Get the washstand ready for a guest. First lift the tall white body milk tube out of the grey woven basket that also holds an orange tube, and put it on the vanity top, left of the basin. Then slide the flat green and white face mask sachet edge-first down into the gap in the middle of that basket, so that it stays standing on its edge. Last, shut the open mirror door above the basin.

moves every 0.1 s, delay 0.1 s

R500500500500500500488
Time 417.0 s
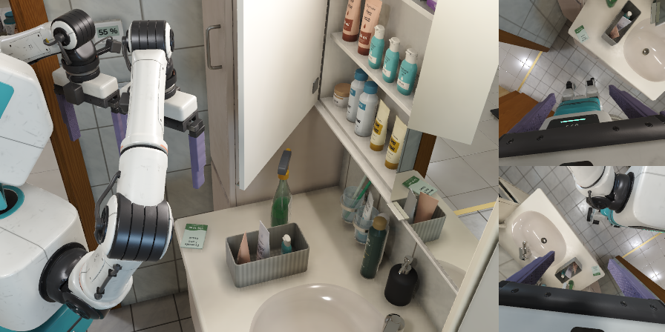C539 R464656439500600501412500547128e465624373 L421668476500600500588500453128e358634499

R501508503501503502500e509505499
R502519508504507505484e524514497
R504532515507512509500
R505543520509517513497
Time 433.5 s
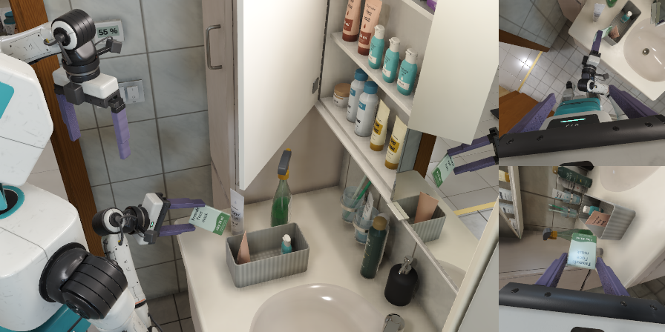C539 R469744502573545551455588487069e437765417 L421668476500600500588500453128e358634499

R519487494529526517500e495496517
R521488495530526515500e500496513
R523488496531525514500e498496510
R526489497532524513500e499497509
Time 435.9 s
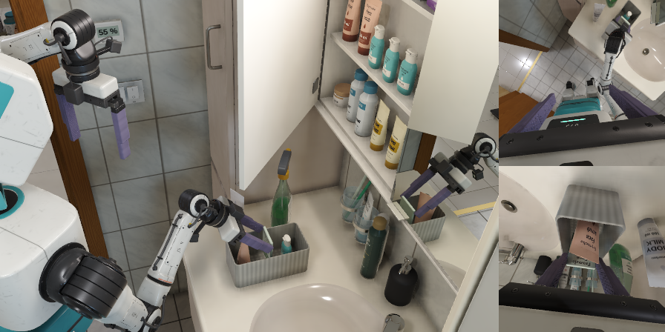C539 R514767498568570521471500596069e437761430 L421668476500600500588500453128e358634499

R500518501e500503491
R499512500500500500514
R499506501500500500504
hold
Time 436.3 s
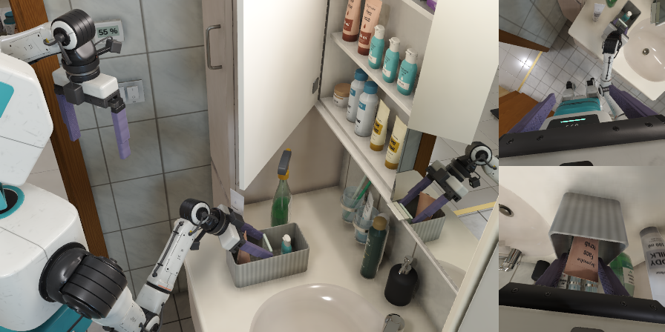C539 R514772499568570521471500596069e436762428 L421668476500600500588500453128e358634499

hold
hold
hold
R499489500
R497477499
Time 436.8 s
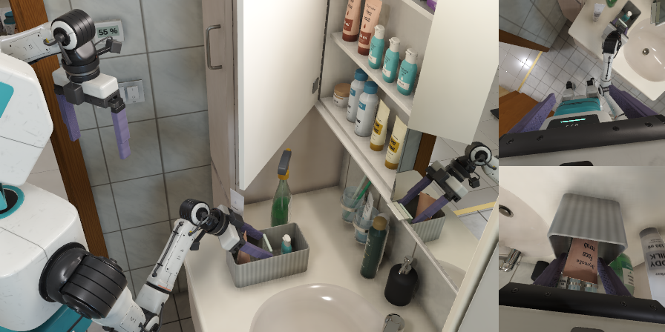C539 R514772499568570521471500596073e437762428 L421668476500600500588500453128e358634499

R487469497
R477467494500500499493
R476464495501502495500
R481462497502503489484
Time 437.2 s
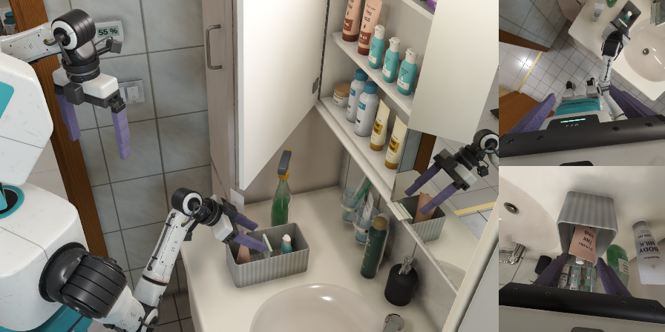C539 R507759497569569521471500596073e434760432 L421668476500600500588500453128e358634499

R488462501502504485500
R492464503502505483491e502500501
R494464504503505482500
R494464504503505482491
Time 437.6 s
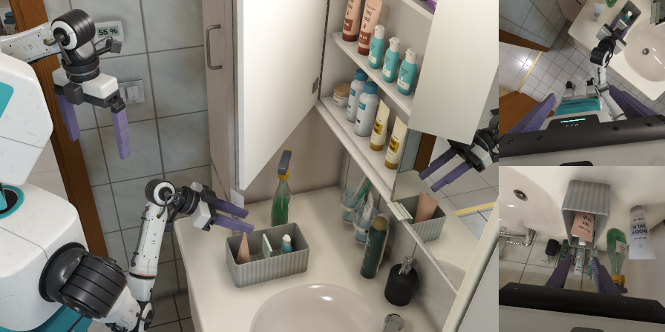C539 R502742497584551518477503597048e433760433 L421668476500600500588500453128e358634499

R493464504503504482500
R492464503503504482490
R492465503503504483500
R491465503503505483491e510496506
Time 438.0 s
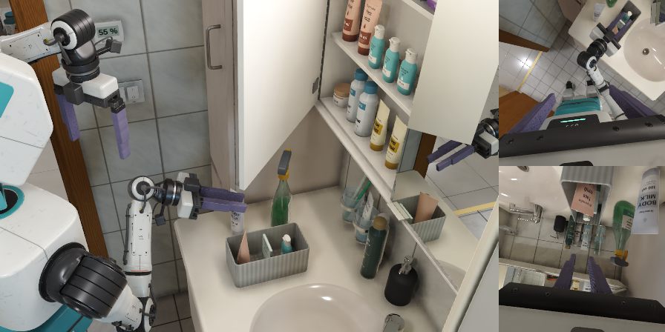C539 R498726499596525514485503599029e435759434 L421668476500600500588500453128e358634499

R491464503502505482500
R491463502502504482491
R490462502503504482500
R491461502503504483489
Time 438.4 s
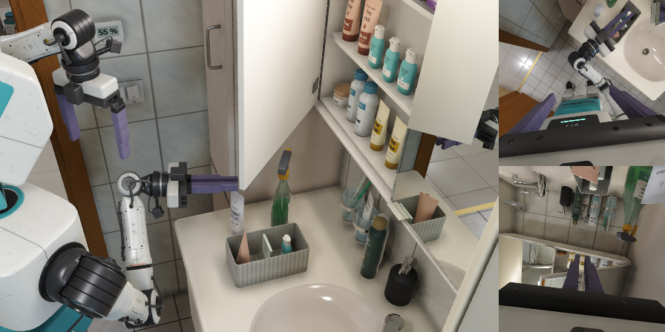C539 R494710500600499508492502600011e440757438 L421668476500600500588500453128e358634499

R499458498502504486500
R508455493502503489500
R513464491501501494500
R512477492e513495504
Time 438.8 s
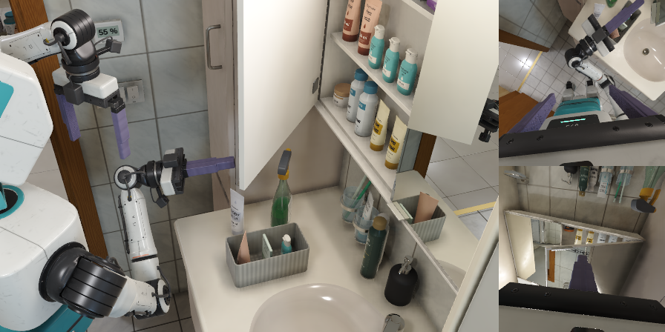C539 R495692498598479502498500600000e445753442 L421668476500600500588500453128e358634499

R507489496
hold
hold
hold
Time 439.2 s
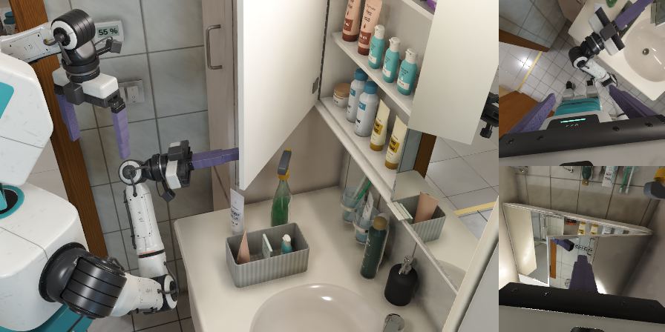C539 R497688497598479503497500600000e447753443 L421668476500600500588500453128e358634499

hold
R510500495
R520500489
R528500485
R534499484500499500500
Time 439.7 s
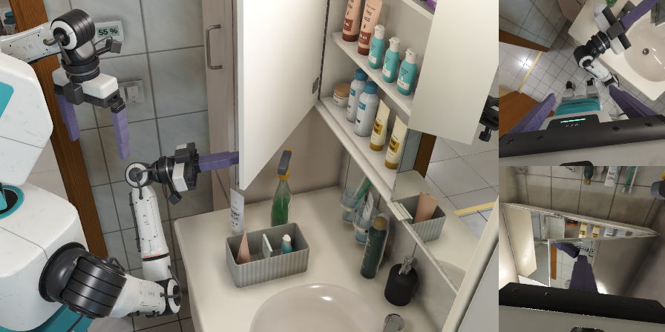C539 R505688493598479503497500600000e451754439 L421668476500600500588500453128e358634499

R542499483500498500500
R546500483500498500500e526502478
R547501485
R547501487500498500500
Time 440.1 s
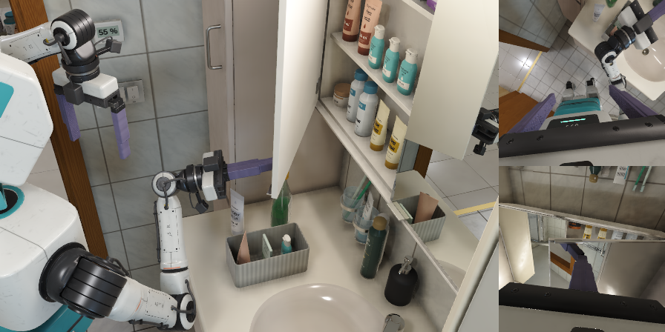C539 R524688486598479505495500600000e462755430 L421668476500600500588500453128e358634499

R548501490
R549500493500498500500e524494484
R549500496500498500500
R549500498500498500500
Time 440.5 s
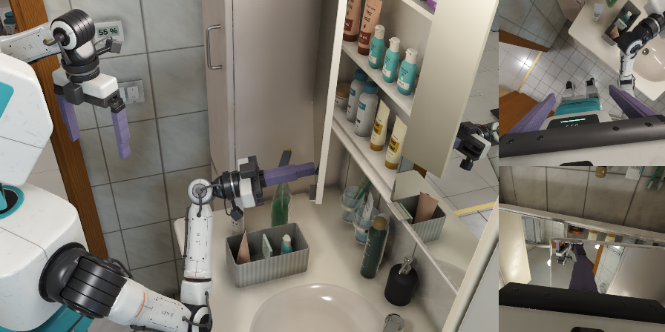C539 R546688483597479508492500600000e472753423 L421668476500600500588500453128e358634499

R548501501500498500500
R546501504500498500500
R537501505e516488498
R527501505500498501500
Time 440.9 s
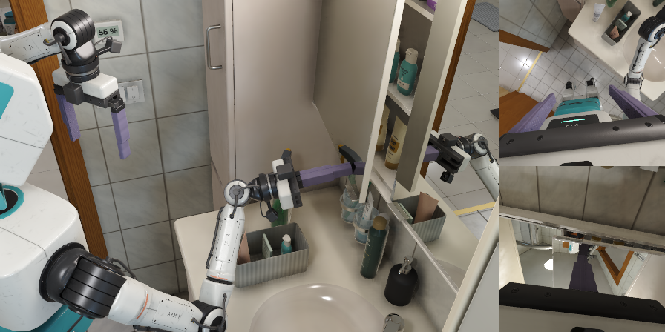C539 R565688483597478510490500599000e479748421 L421668476500600500588500453128e358634499

R519501505
R515500505500499500500
R514500505
R512500503
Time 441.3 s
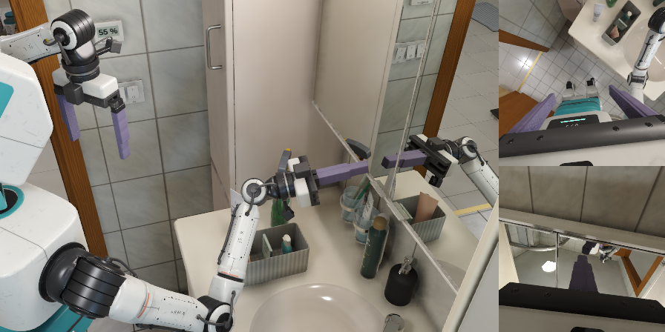C539 R573688486597479511488500599000e482745422 L421668476500600500588500453128e358634499

R507500501
hold
hold
hold
R489500498500500500524
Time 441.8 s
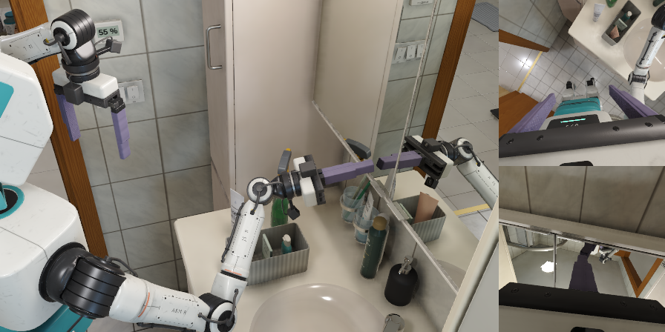C539 R575688486597479512488500599000e483744422 L421668476500600500588500453128e358634499

R477500496500500500540
R466499494500499500540
R459499492500500500540
R456500491500501500540e486513494
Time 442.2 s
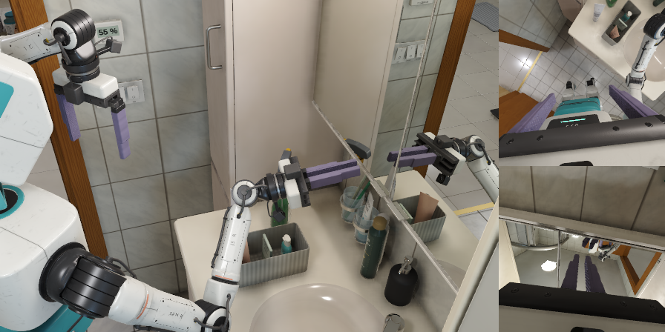C539 R561688483597479513487500599036e478749420 L421668476500600500588500453128e358634499

R457499491500501500540
R466499492500500500540
R477500494500500500540
R489500497500501500533
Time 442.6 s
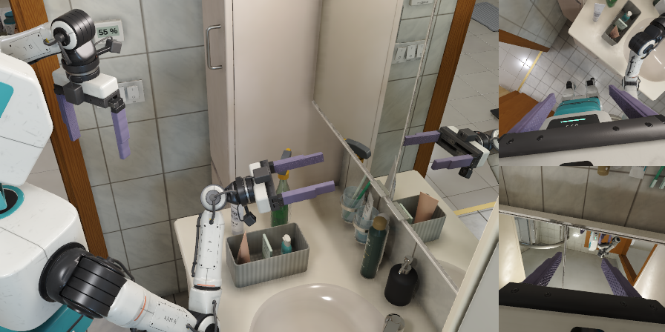C539 R546688480597479513487500599115e473754418 L421668476500600500588500453128e358634499

R497500500
R500500500
hold
hold
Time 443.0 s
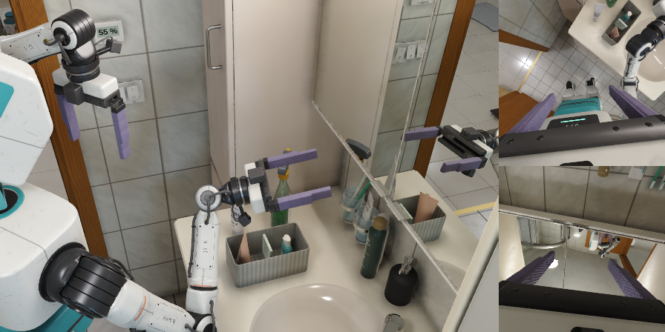C539 R545688480597479512488500599128e472754419 L421668476500600500588500453128e358634499

hold
hold
hold
hold
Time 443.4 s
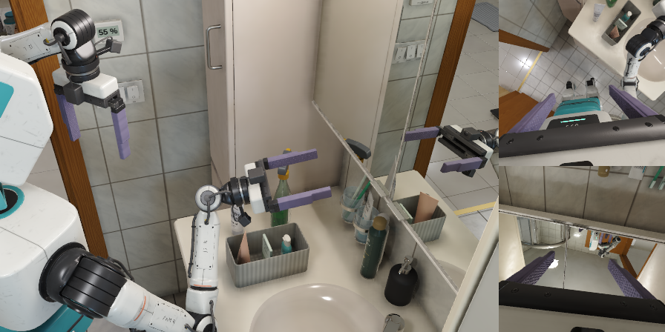C539 R545688480597479512488500599128e472754419 L421668476500600500588500453128e358634499

hold
hold
hold
hold
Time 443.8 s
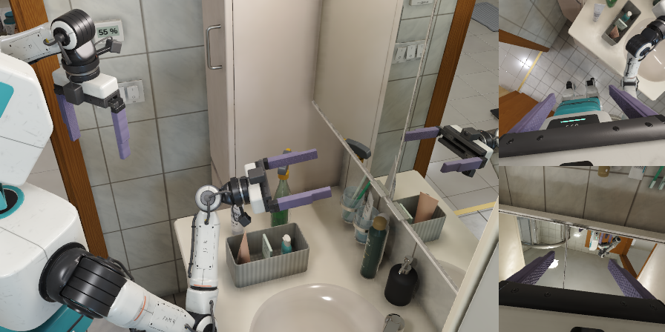C539 R545688480597479512488500599128e472754419 L421668476500600500588500453128e358634499

done
